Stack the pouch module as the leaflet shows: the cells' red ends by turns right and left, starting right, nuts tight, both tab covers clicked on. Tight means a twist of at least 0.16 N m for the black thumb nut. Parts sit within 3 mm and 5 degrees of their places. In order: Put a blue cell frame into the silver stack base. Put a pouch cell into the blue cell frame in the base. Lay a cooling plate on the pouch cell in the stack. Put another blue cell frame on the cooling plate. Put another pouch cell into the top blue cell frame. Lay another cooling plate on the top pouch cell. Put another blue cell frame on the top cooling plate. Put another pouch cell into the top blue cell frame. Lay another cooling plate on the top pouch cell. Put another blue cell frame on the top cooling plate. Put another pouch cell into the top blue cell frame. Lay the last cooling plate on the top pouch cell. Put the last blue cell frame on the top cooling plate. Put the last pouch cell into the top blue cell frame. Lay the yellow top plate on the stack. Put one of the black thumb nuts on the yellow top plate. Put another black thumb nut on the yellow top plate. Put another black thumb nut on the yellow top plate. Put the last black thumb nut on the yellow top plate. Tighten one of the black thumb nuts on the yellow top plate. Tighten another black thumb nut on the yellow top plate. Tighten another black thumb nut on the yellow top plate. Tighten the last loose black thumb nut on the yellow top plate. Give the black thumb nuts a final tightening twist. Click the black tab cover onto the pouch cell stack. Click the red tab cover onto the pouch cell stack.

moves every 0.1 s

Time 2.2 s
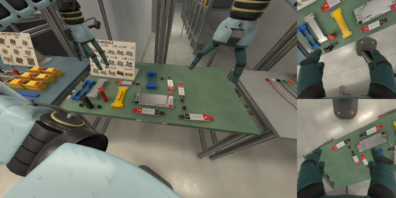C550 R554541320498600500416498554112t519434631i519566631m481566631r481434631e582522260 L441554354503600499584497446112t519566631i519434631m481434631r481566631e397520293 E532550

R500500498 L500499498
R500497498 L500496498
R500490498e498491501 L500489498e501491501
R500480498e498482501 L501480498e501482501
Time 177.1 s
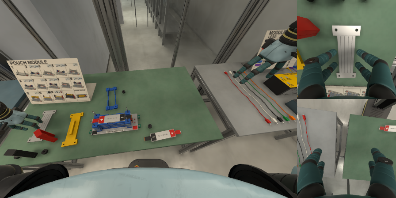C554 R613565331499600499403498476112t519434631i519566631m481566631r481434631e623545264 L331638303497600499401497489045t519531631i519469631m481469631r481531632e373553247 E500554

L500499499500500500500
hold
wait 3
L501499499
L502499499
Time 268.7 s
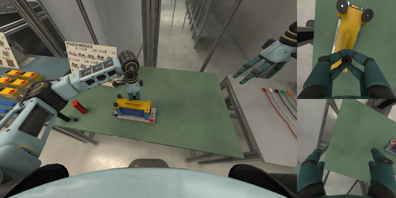C554 R612566330498600499403498476112t519434631i519566631m481566631r481434631e622545263 L482611335498600502489498599000t519506630i519495631m481494631r481505631e416565300 E500554

L545497501
L540498501
L533503501
L525508501
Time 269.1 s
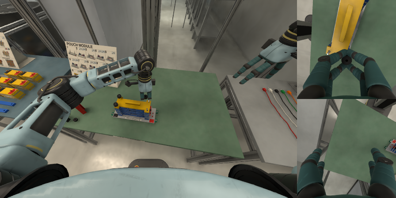C554 R612566330498600499403498476112t519434631i519566631m481566631r481434631e622545264 L496610336499600502488498599000t519506630i519495631m481494631r481505631e428565304 E500554

L515508501
L506505500
hold
hold
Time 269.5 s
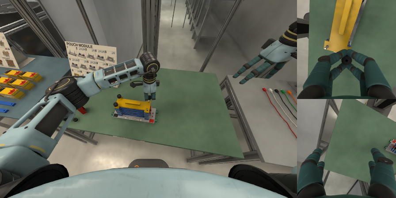C554 R612566330498600499403498476112t519434631i519566631m481566631r481434631e622545264 L500613336499600503488497599000t519506630i519495631m481494631r481505631e432565304 E500554

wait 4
L498500499
hold
hold
L498499498
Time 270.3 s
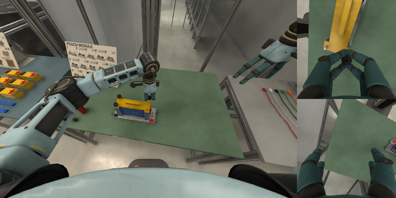C554 R612566330498600499403498476112t519434631i519566631m481566631r481434631e622545264 L500613336499600503488497599000t519506630i519495631m481494631r481505631e431565304 E500554

hold
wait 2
L499500499
L499502499
L498504499
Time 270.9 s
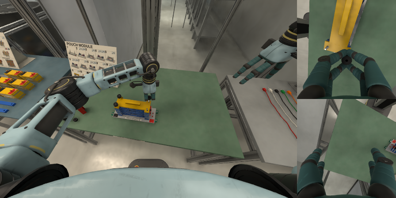C554 R612566330498600499403498476112t519434631i519566631m481566631r481434631e622545264 L499613336499600503488497599000t519506630i519495631m481494631r481505631e431566304 E500554

L498506499
L497506499
L498506499
L498506499
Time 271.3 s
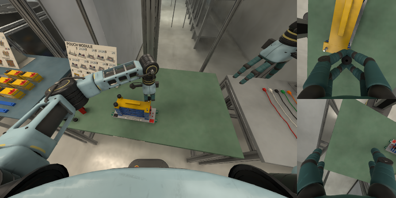C554 R612566330498600499403498476112t519434631i519566631m481566631r481434631e622545264 L499615336499600503488497599000t519506630i519495631m481494631r481505631e431566304 E500554

L499507499
L499507499t500492496i500514493m500515493r500486493
L499507498t500493497i500512494m500512494r500489494
L499506498500500500500
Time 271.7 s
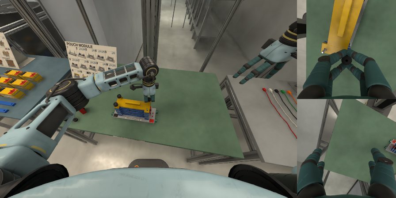C554 R612566330498600499403498476112t519434631i519566631m481566631r481434631e622545264 L499617336499600503488497599000t519506630i519495631m481494631r481505631e431567303 E500554

L499506498
L499505498
hold
hold
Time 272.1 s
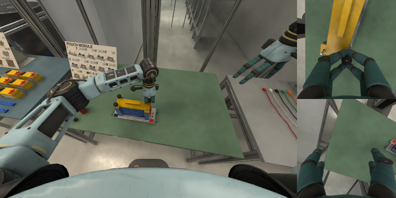C554 R612566330498600499403498476112t519434631i519566631m481566631r481434631e622545264 L499619336499600503488497599000t519506630i519495631m481494631r481506631e431568303 E500554

hold
Lt500493497i500511494
Lt500497498i500506496m500507496r500493496
Lt500504500i500496499m500497499r500503499
Lt500509500i500490500m500490500r500509500
Lt500509501i500490501r500510501
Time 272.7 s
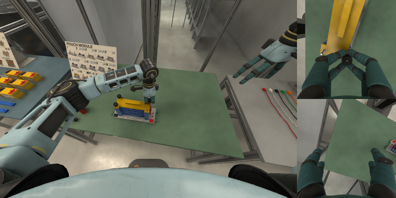C554 R612566330498600499403498476112t519434631i519566631m481566631r481434631e622545264 L499619336499600503488497599006t519512630i519490630m481489630r481510630e431568303 E500554

Lm500493501r500509501
hold
Lr500502500
L499497499
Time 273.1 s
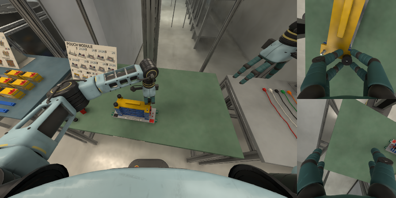C554 R612566330498600499403498476112t519434631i519566631m481566631r481434631e622545264 L499619336499600503488497599015t519516631i519485631m481485631r481517631e431568303 E500554

L498488499500499500500
L496479499500498500500t500506500i500493500m500493500r500505500
L490474498500495500500t500510500i500489500m500489500r500509500
L482476496500491499500i500491500
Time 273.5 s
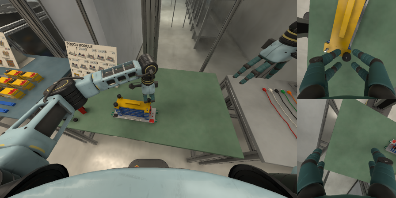C554 R612566330498600499403498476112t519434631i519566631m481566631r481434631e622545264 L497613336499600503485497599029t519523631i519478631m481478631r481522631e430566304 E500554

L472483493500486499500r500506500
L464491491500482499500m500498500
L459497491500480499500
L458498491500479499500
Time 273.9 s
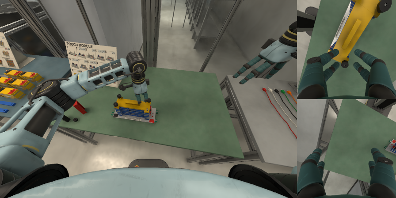C554 R612566330498600499403498476112t519434631i519566631m481566631r481434631e622545264 L487610333500600503466497594035t519526631i519474631m481474631r481526631e420566301 E500554

L458499492500479499500
L457500492500479499500
L456500493500478499500
L455500492500477499500
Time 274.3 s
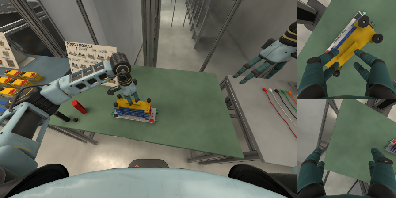C554 R612566330498600499403498476112t519434631i519566631m481566631r481434631e622545264 L473610331501600504444497583036t519526631i519474631m481474631r481526631e407567295 E500554

L456499492500478500500
L457498491500479500500
L457499490500479500500
L457499490501479499500
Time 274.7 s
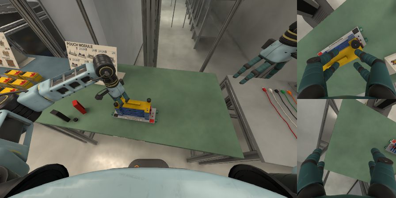C554 R612566330498600499403498476112t519434631i519566631m481566631r481434631e623545264 L459610328501600505425497566036t519526631i519474631m481474631r481526631e396566287 E500554

L456500490501479499500
L456500490501478499500
L456500490501478500500
L456501491501478500500
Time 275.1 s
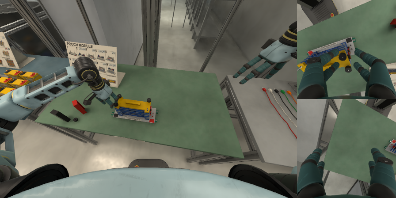C554 R612566330498600499403498476112t519434631i519566631m481566631r481434631e623545264 L445610325500600507411497546036t519526631i519474631m481474631r481526631e386564277 E500554

L458502492500479500500
L460503493500479500500
L460505493501479500500
L458506492501479500500
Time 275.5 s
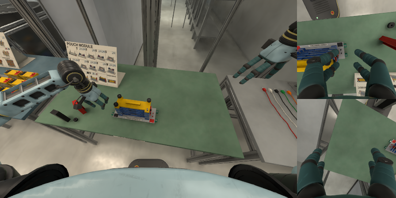C554 R612566331498600499403498476112t519434631i519566631m481566631r481434631e623545264 L432611323499600507403498523036t519526631i519474631m481474631r481526631e379560266 E500554

L457506491501478500500
L456506491501478500500
L457506492502478500500
L458506493502479501500
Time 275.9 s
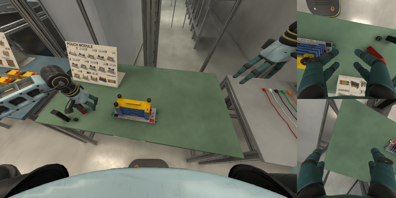C554 R612566331498600499403498476112t519434631i519566631m481566631r481434631e623545264 L419613320498600508400498499036t519526631i519474631m481474631r481526631e375555255 E500554

L459506493501480501500
L459507492501479501500
L458507492501478501500
L456507492501478501500
